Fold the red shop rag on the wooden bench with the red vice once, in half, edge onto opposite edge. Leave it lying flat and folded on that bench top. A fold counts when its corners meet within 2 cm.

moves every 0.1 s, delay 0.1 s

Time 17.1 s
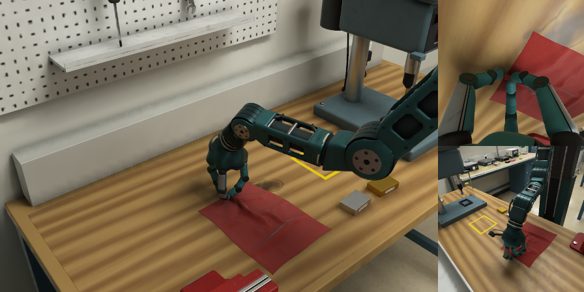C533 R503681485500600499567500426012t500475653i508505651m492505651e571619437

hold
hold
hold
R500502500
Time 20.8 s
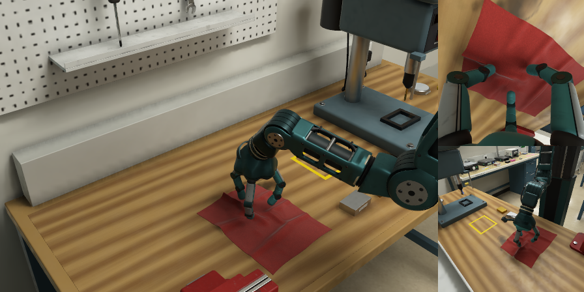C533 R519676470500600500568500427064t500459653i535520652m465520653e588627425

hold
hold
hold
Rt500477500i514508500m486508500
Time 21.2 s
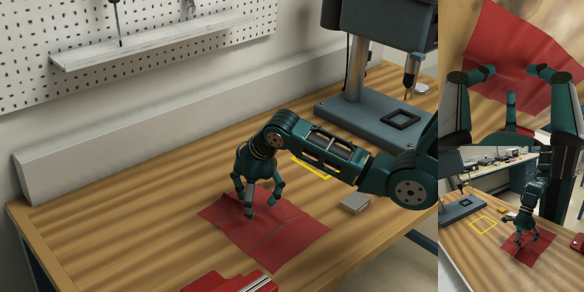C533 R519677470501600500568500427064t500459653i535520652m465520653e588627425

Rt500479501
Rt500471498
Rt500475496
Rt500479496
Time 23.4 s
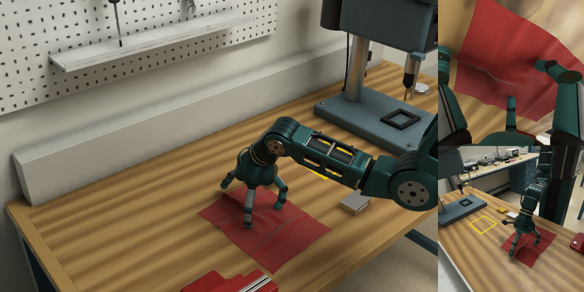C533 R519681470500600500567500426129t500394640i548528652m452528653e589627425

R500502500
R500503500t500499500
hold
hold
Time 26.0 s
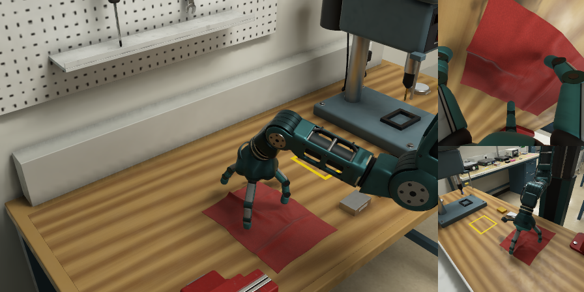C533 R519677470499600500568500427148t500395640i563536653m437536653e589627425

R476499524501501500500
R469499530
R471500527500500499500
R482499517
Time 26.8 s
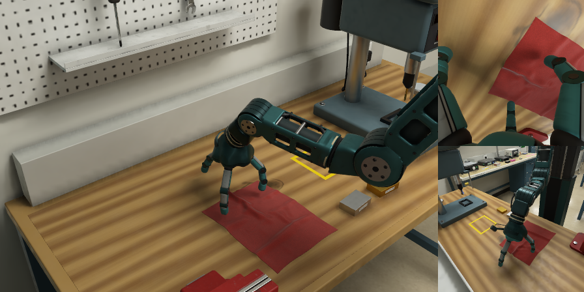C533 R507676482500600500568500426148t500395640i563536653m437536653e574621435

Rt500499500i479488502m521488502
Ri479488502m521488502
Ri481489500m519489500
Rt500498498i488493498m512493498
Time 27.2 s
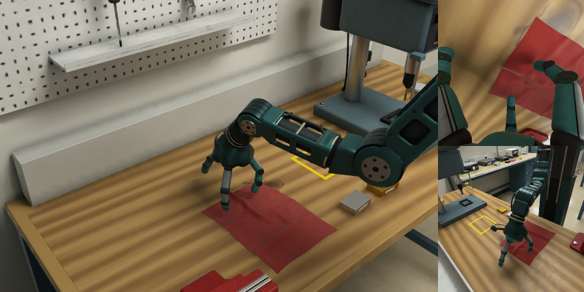C533 R507677483500600500568500426122t500396641i544526655m455526655e574621435

hold
Rm504498499
Rt500499500
hold
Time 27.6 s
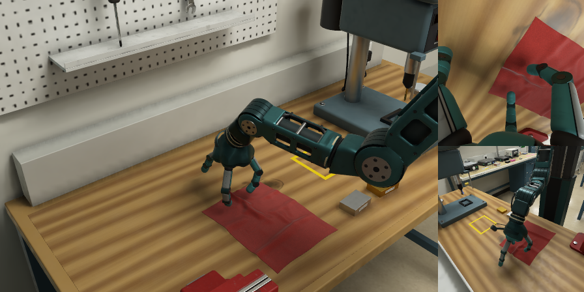C533 R507676482500600500567500426108t500395640i535520652m464521653e574621435

Rt500499500
Rt500497499
Rt500496498
hold
R500501500
R500506500
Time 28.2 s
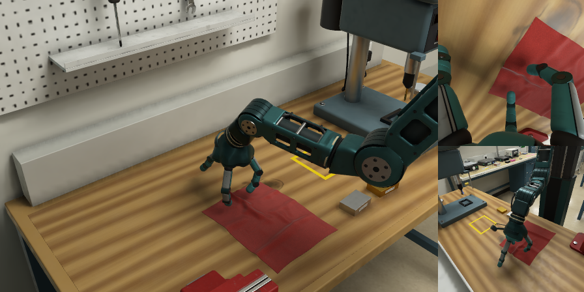C533 R507677482500600500567500426111t500390638i535520652m465520653e575621435

R500511500
R500511500
R499507500
hold
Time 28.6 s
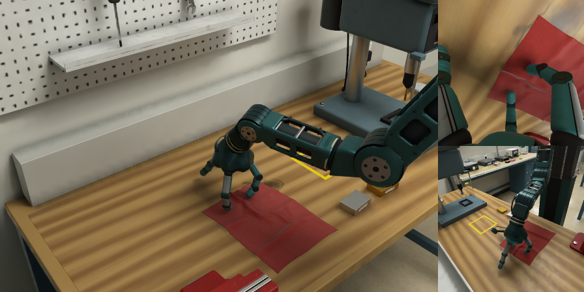C533 R507680482500600500567500426111t500390638i535520652m465520653e574621435

hold
R500500500
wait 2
R500501500
R500502500
R500502500
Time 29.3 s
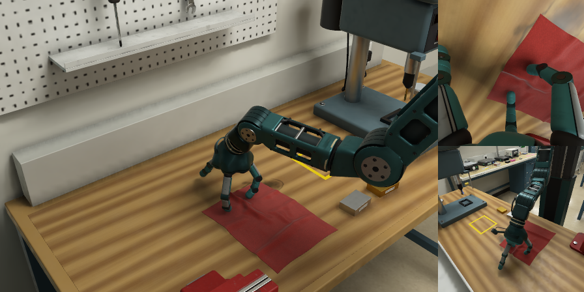C533 R506681482500600500568500426111t500390638i535520652m465520653e574621435

R500502500
hold
hold
Ri515509500m485509500
hold
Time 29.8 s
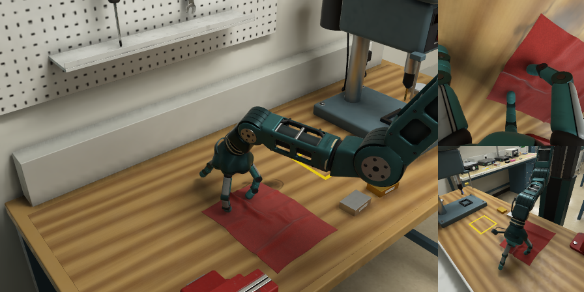C533 R506681482500600500568500426111t500390638i535520652m465520653e574621435

hold
R501502500
hold
Rt500501500
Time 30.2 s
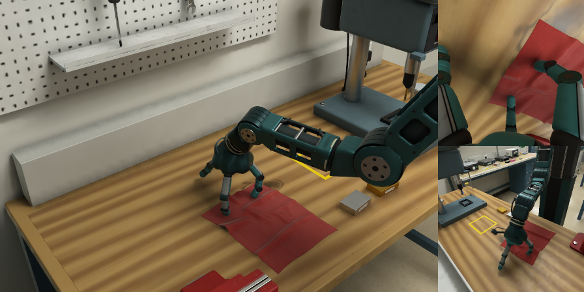C533 R506681483500600500568500426130t500390638i548528652m453527653e574621435

Rt500502501
Rt500503501
Rt500502501
hold
Rt500501501
hold
R500499500t500500501
R500492500t500499500
R501485499
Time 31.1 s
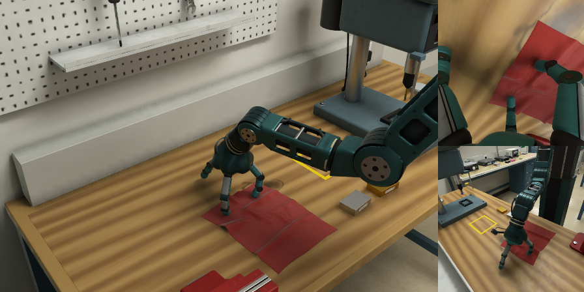C533 R507681483500600500567500426129t500394641i549528652m451528653e574621435

R501488499
hold
R500499500
Rt500501500
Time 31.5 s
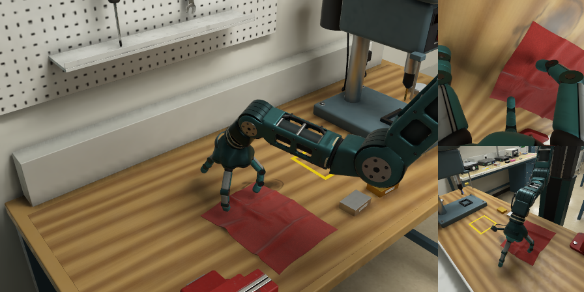C533 R507677482500600500568500426132t500393640i550529652m450529653e575621434

Rt500519511i490494500m510494500
Rt500521511i485491500m515492500
Rt500528513
Rt500521508
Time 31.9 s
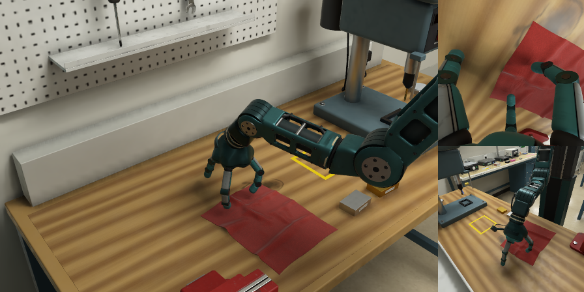C533 R507677482500600500568500426105t500411650i540523653m460523653e575621434

Rt500518505
Rt500513502
Rt500511500
Rt500512499
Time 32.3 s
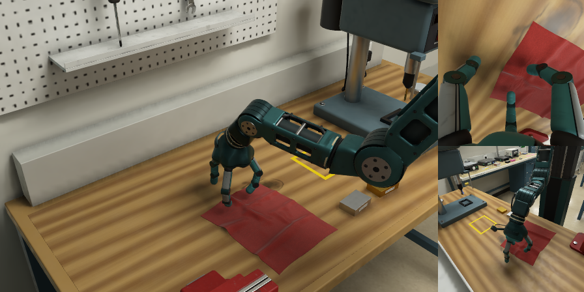C533 R507677482500600500567500426082t500433657i535520652m465520653e574621434

Rt500512498
Rt500513497
Rt500511497
hold
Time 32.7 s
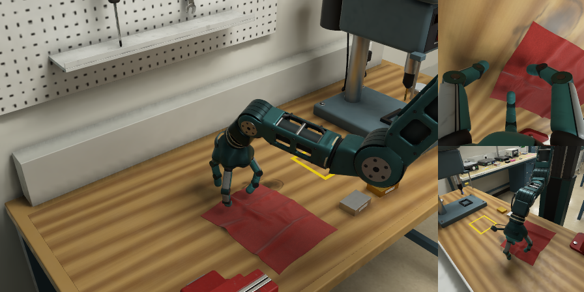C533 R507677482500600500567500426072t500449654i535520652m465520653e575621434

hold
R499505501
R499510502
R499510503
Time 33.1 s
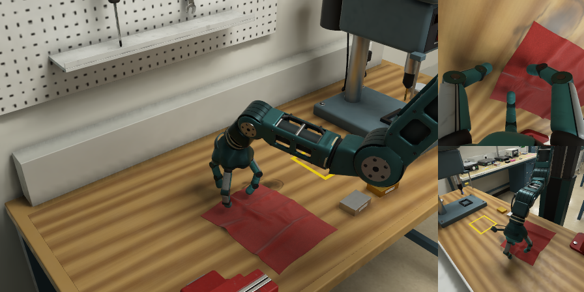C533 R506678482500600500568500426069t500453653i535520652m465520653e574621435

R500506502500500501500
R500503501
hold
hold
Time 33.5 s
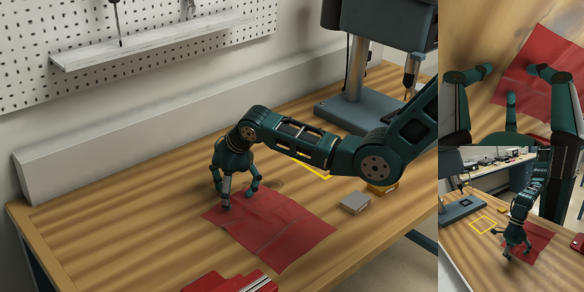C533 R506681483500600500567500426069t500453653i535520652m465520653e574621435

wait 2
R500502500
hold
R500501500
R500501500
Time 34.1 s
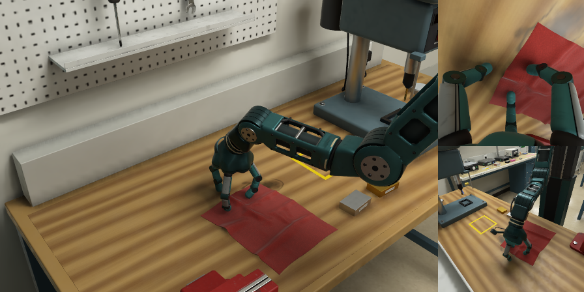C533 R506681483500600500568500426069t500453653i535520652m465520653e574621435

hold
hold
hold
R499502500
hold
R500503500
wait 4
Ri489494501m512493501
hold
Ri489493501m512493501
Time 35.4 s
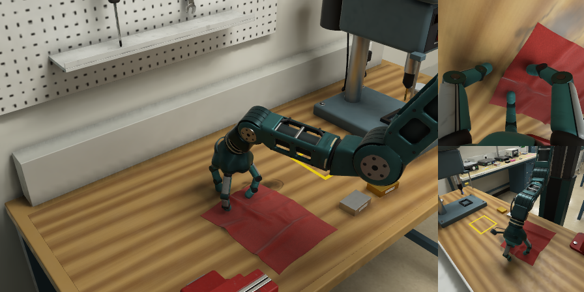C533 R506681483499600500568500426066t500453653i533519652m466519653e574620435

Ri490494500m509495500
hold
hold
Rm501499500
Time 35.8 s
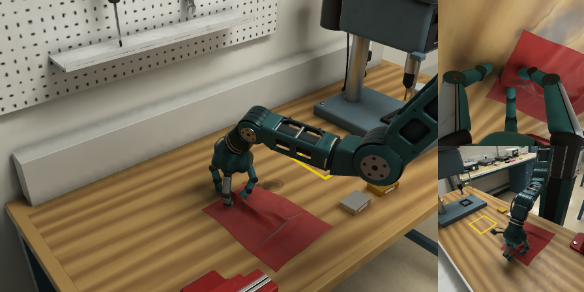C533 R506681483499600500568500426045t500453653i520511653m480512653e574620435

hold
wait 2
Rt500521500
Rt500512504
Rt500513504
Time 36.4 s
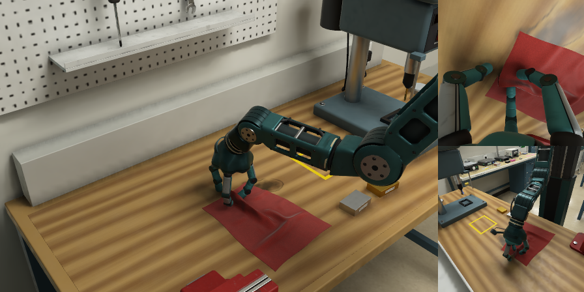C533 R506681483499600500568501426040t500457653i518510652m481511653e574620435

Rt500512503
Rt500512503
Rt500514501
Rt500520497
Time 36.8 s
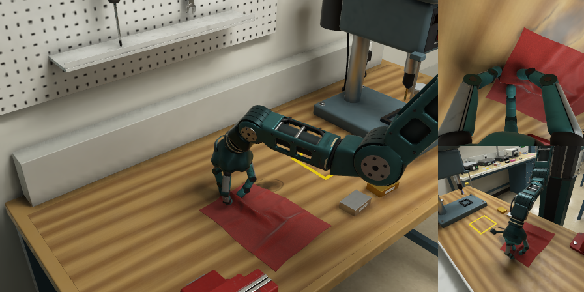C533 R506681484498600501568502426030t500473658i518511653m481511653e574621435

Rt500529489
Rt500534482
Rt500524484
Rt500502495
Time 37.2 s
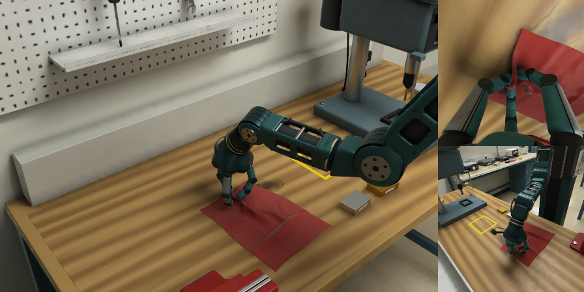C533 R506681483499600501568501426013t500503649i518510652m482511652e574621435

Rt500485507
Rt500482509
Rt500486508
hold
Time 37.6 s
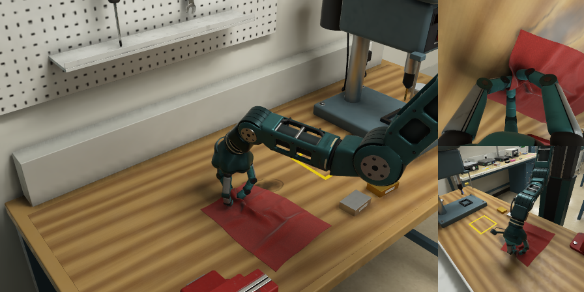C533 R506681483499600500568501426012t500499649i517510652m482510652e574621435

Rt500499500
Rt500500499i503502500m498501500
Rt500499500i512507500m488507500
hold
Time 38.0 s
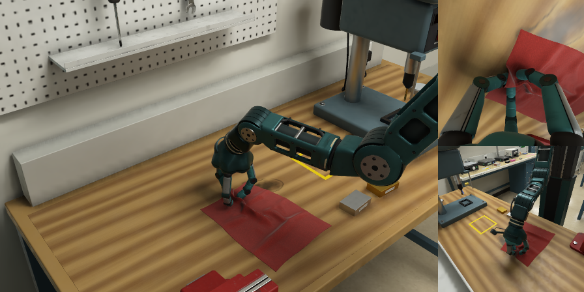C533 R506681483499600500568501426015t500493651i517510652m482510652e574621435

Ri511506501
hold
hold
hold
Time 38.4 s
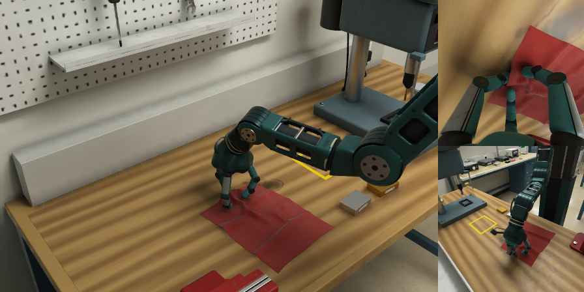C533 R506682483499600500568501426032t500492652i528516652m472516652e574621435

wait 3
R500499500
R501497499500500499500
R504496496
R507497493
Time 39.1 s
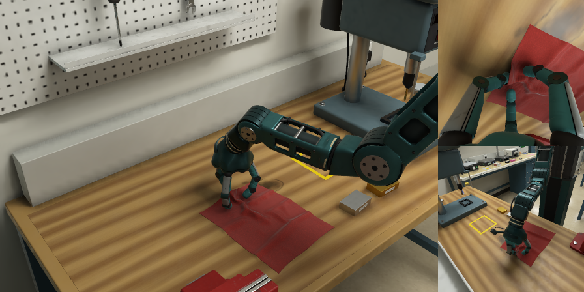C533 R506681483500600500568500426035t500492652i530517653m470517652e574621435

hold
R502499498
hold
hold
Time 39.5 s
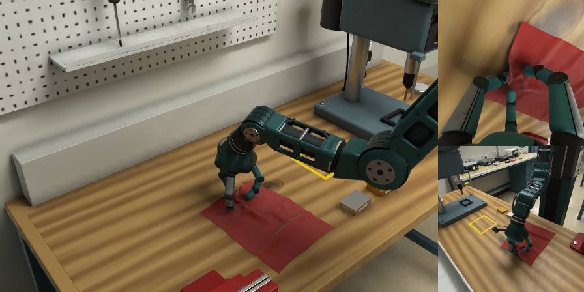C533 R508680481500600500568500426035t500492652i530517653m470517652e576622433

hold
R499499501
hold
R500499500
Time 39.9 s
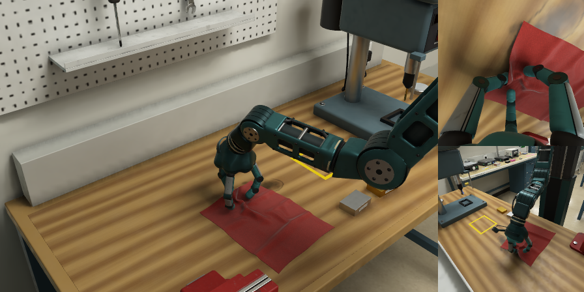C533 R508680482500600500568500426035t500492652i530517653m470517652e576622434

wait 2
Ri490495500m509495500
Ri489494501m510494501
Ri489493500m511494500
Ri487493498m512493499
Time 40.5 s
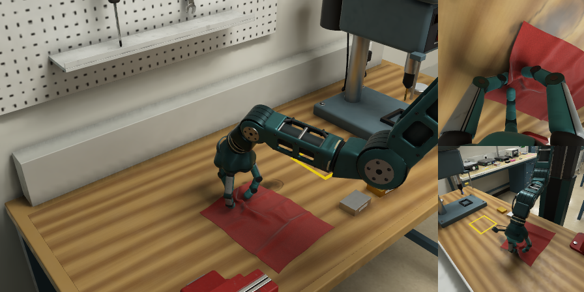C533 R508680481500600500568500426026t500492652i524514653m476514653e576622434

Ri486492496m513492497
Ri486492495m513492496
Ri487493495m514492495
hold
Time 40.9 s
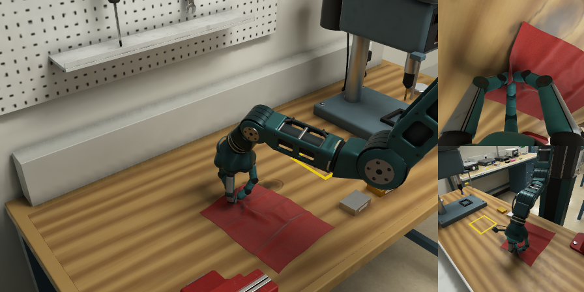C533 R508680481500600500568500426004t500492652i510506650m490506651e576622434

hold
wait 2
Rt500504500i503502502m497502502
Rt500506500
Rt500507499
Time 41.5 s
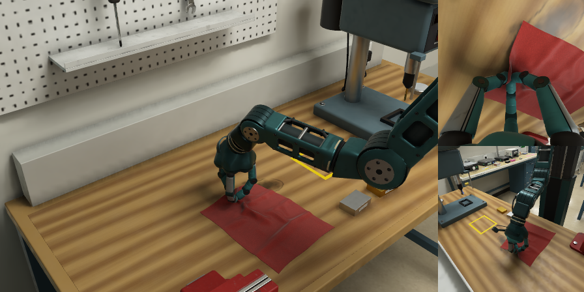C533 R508680481500600500568500426003t500490654i509505651m492505651e576622434

Rt500508499
Rt500509495i492496496m508495496
Rt500520487i476486484m524486484
Rt500531476i464479468m536479468
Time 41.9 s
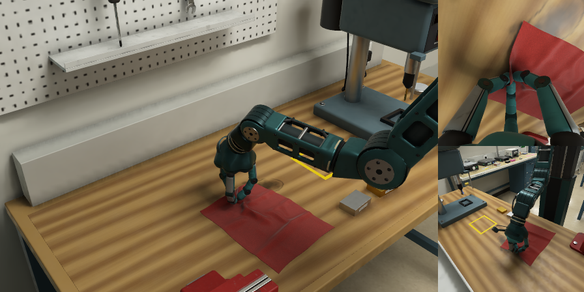C533 R508680481500600500568500426003t500494654i510506652m490506653e576622434

Rt500534474i462478464m538478463
R500500500501500501500
R500500500505500505500
R501500499510500509500
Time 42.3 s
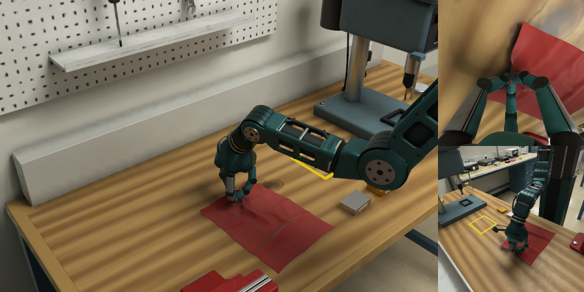C533 R508680481499600501567502426000t500495653i508504651m492505652e576622433

R502499498512500512500
R502499498513500513500m537479464
R501499498513500513500
R501500498513500512500
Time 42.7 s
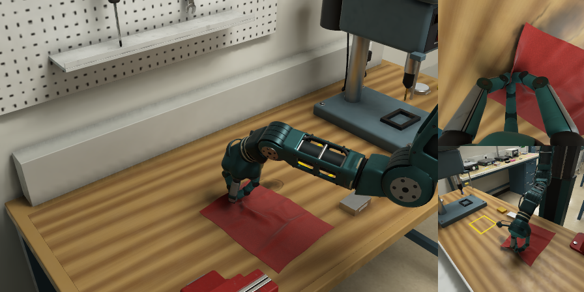C533 R508679481482597519565526429000t500494653i507504651m492505652e586626427

R501500499513500512500
R502500499513500512500
R502499499513500512500
R502500499513500512500
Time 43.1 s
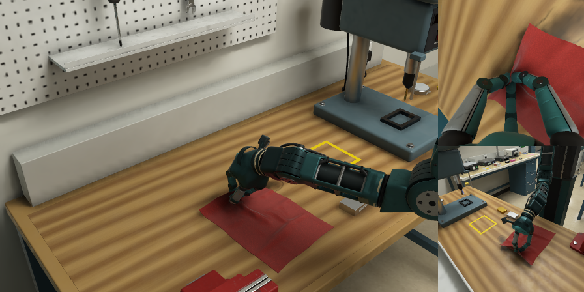C533 R508679482467587537558550436000t500495653i507504651m492505652e595629420

R501500499512500511500t500534474
R501500498511500510500
R501500498511500510500
R502500498511500511500
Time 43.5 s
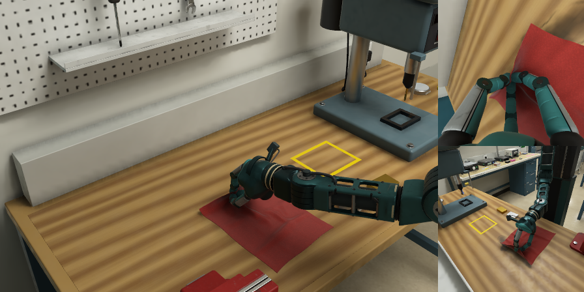C533 R508678481455573550550568446000t500495653i508504652m492505652e601629417

R507498491510500510500
R517495480507500507500
R518495480503499504500
R511497490
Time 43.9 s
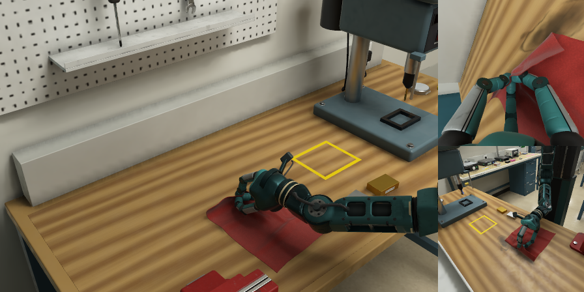C533 R513677476446561559541579455000t500495653i508504652m492505651e607630415

hold
hold
hold
hold
